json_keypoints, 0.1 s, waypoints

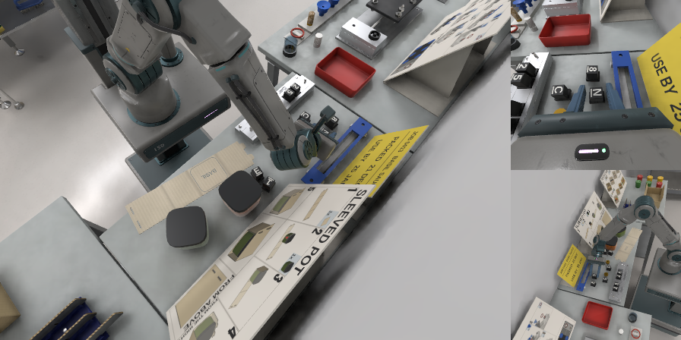R 495 299 37, -13 79 -59, 99 17 1, 38. Camera 676 -112 670, -31 27 -91, 65 76 1
{"arm": {"points": [510.0, 203.5, 108.2, 466.1, 294.1, 36.9, 523.0, 303.7, 37.3]}}

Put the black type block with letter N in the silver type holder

{"arm": {"points": [511.1, 202.3, 107.4, 485.0, 296.4, 37.0, 504.8, 299.7, 36.9]}}
